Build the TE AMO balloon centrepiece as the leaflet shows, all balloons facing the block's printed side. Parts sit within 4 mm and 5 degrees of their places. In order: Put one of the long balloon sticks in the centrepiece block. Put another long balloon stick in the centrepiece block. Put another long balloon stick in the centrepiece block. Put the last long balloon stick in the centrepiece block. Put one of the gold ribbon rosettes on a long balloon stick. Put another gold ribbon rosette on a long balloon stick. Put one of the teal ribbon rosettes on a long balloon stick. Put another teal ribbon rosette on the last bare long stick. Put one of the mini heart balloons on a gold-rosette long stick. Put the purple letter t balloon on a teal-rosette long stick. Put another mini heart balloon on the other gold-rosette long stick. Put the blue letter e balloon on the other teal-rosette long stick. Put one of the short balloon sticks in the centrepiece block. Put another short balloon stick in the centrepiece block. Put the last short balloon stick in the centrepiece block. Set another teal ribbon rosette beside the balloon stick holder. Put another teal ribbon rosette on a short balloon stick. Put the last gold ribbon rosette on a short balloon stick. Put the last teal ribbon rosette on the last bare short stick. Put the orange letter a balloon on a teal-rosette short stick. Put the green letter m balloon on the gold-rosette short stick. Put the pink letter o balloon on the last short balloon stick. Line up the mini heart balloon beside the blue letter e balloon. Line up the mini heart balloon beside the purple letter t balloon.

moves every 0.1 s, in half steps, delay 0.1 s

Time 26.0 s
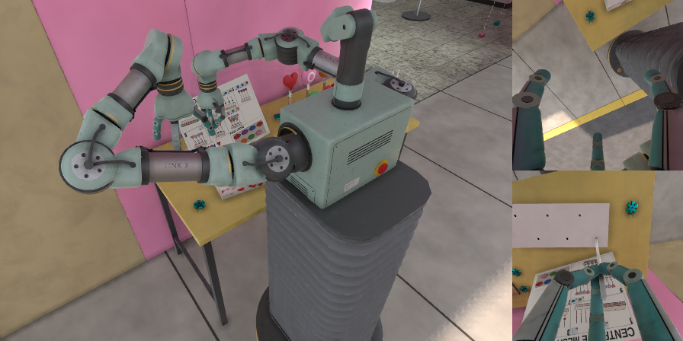C542 R455680516500600500401500511000t500495646i509504647m491503646e526610520 L449632425500600500583500555142t500582647i571459647m429459647e420603369

R508498501
hold
hold
R504496500
hold
Rm507500498
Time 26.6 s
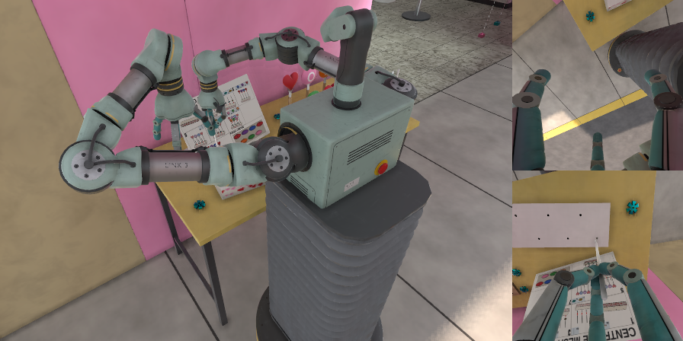C542 R456680516500600500401500511000t500495646i509504647m491503646e526610520 L449632425500600500583500555142t500582647i571459647m429459647e420603369

hold
hold
hold
hold
hold
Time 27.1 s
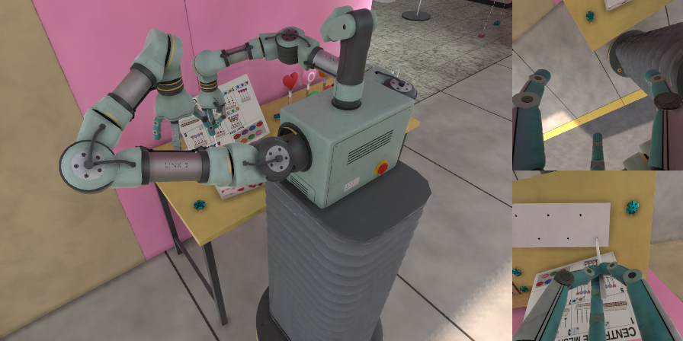C542 R456680517499600500401500511000t500495646i509504647m491504647e526610520 L449632425500600500583500555142t500582647i571459647m429459647e420603369

Rt500499500
hold
R504498498
Rt500502499m505499497
hold
hold
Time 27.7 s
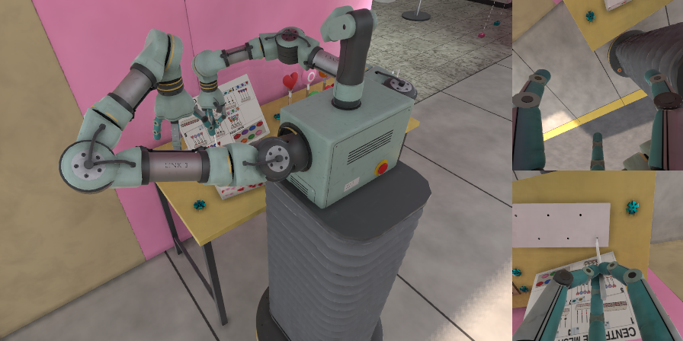C542 R456680516499600500401500511001t500494646i510504647m491503647e526610520 L449632425500600500583500555142t500582647i571459647m429459647e420603369

R502510498m505499498
R500520498
R502528500
R502526500
hold
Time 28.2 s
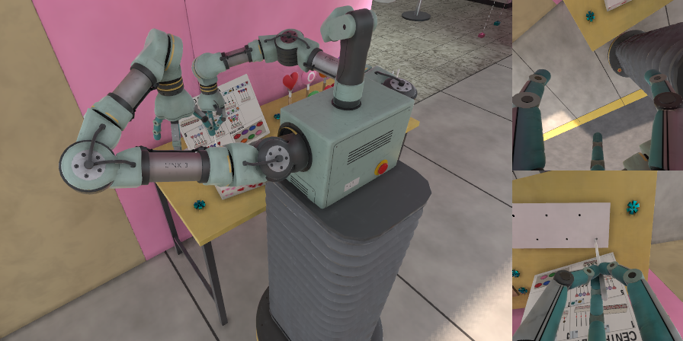C542 R455683516500600500401500511000t500496645i509504647m491503646e526612520 L449632425500600500583500555142t500582647i571459647m429459647e420603369

R504508500
Ri497498498
hold
hold
Ri496498498
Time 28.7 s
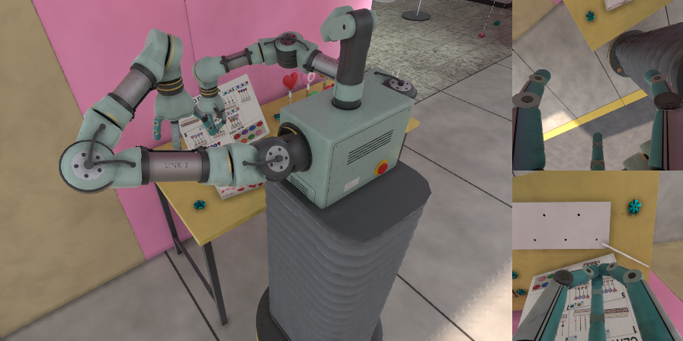C542 R455685516500600500401500511000t500495646i508504646m492504646e526614520 L449632425500600500583500555142t500582647i571459647m429459647e420603369

hold
hold
hold
hold
hold
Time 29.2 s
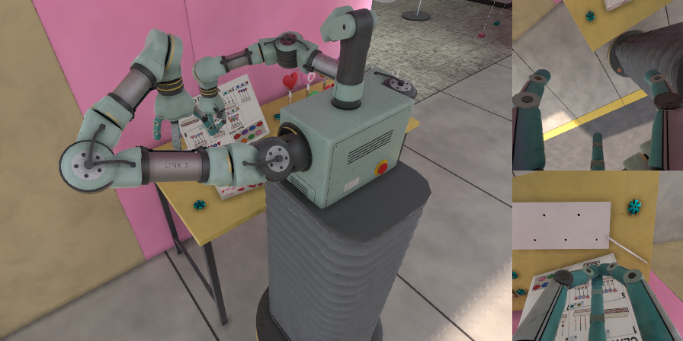C542 R455685516500600500401500511000t500495646i508505646m492504646e526614520 L449632425500600500583500555142t500582647i571459647m429459647e420603369

hold
hold
R504482498
R504470498
R504466498
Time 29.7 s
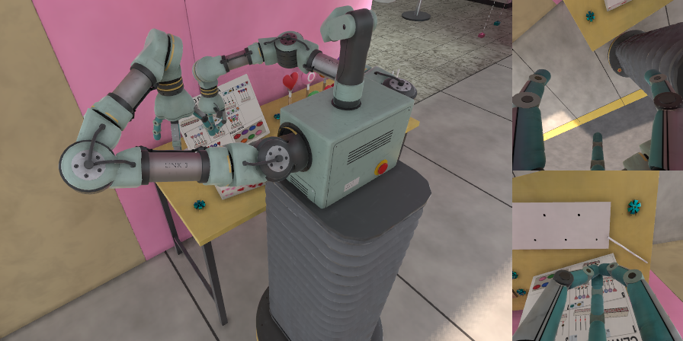C542 R455684516499600500401499511000t500495646i508505646m492504646e526613520 L449632425500600500583500555142t500582647i571459647m429459647e420603369

R504474500
hold
hold
hold
hold
hold
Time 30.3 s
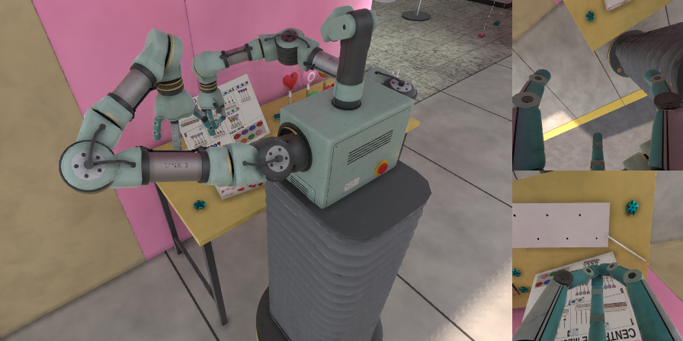C542 R455681516499600500401500511000t500495646i508505646m492504646e526611520 L449632425500600500583500555142t500582647i571459647m429459647e420603369

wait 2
Rt500498501i499500500m501500500
Rt500483505i515509505m485509505
Rt500453508i535520507m466520507
Rt500435503i555532502m454528504
Rt500448498i543525499m453528497
Rt500467493i530517494m467520494
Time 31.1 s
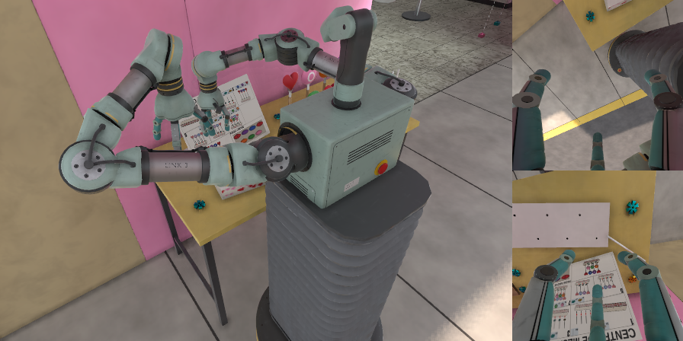C542 R455681516499600500401500511094t500441654i548528654m456525654e526611520 L449632425500600500583500555142t500582647i571459647m429459647e420603369

Rt500484494i516509494m480511493
Rm491505496
hold
B500500502
B500500508
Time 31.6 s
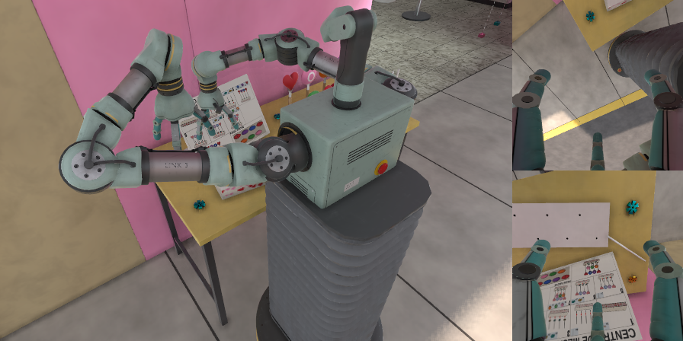C542 R455681516500600500401500511142t500417647i570541647m430541647e526611520 L449632425500600500583500555142t500582647i571459647m429459647e420603369

Rt500501500 B499500518
B499501528
R504496496 B499501536
B498501544
B498501553
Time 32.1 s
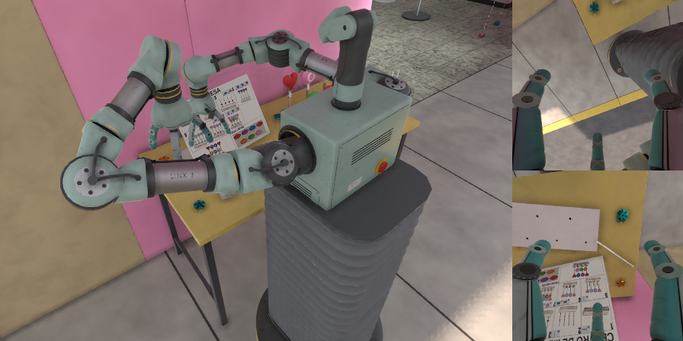C542 R447681506500600500400500501142t500418647i570541647m429541647e518611517 L449632415500600500578500563142t500582647i571459647m429459647e425603359

B498501560
B498501566
B497501571
B497501576
B497501579
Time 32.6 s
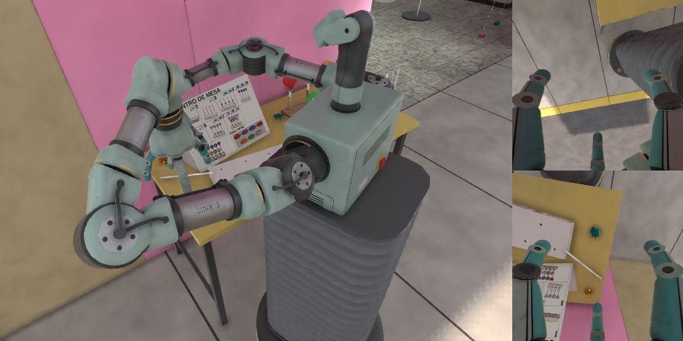C542 R430681477500600500403500477142t500418647i570541647m429541647e498611505 L454632388500600500560500580142t500582647i571459647m429459647e443603330

B497502581
B497502582
B497501582
B497501580
B498501578
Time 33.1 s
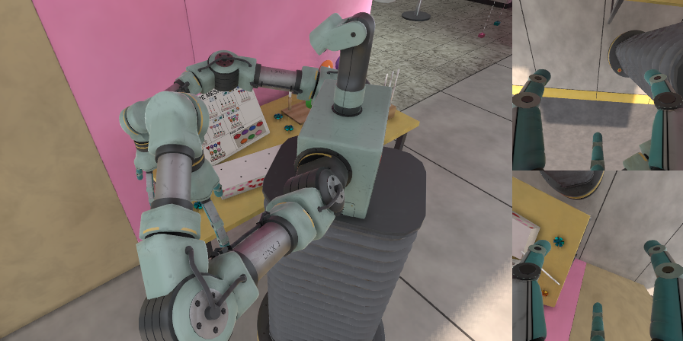C542 R420681435500600500414500449142t500418647i570541647m429541647e476611483 L469632358500600500533500594142t500582647i571459647m429459647e476603299

B498501574
B498501570
B498502564
B498501558
B498501551
